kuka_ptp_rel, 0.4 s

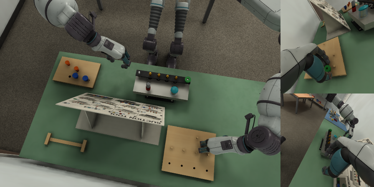R joints 140 66 -94 119 117 -62 -31, 610 -184 956, 0 0 -100, 17 99 0, 40, tips 22 28 153, 34 89 154, 9 88 155. L joints -44 135 69 65 136 -60 -64, 904 307 838, 0 0 -100, -34 94 0, 33, tips 22 -32 153, 33 -86 155, 9 -85 154. Torso joints 277. Base. Camera 1053 37 1772, -35 -10 -93, -19 98 -3

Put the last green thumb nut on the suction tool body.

R: GRIP(40.0)
L: GRIP(25.5)
L: SET_thumb({thumb_x 0.1, thumb_y 1.2, thumb_z 0.1})
L: SET_index({index_x 0.1, index_y 5.1, index_z 0.2})
L: SET_middle({middle_x 0.0, middle_y 5.1, middle_z 0.0})
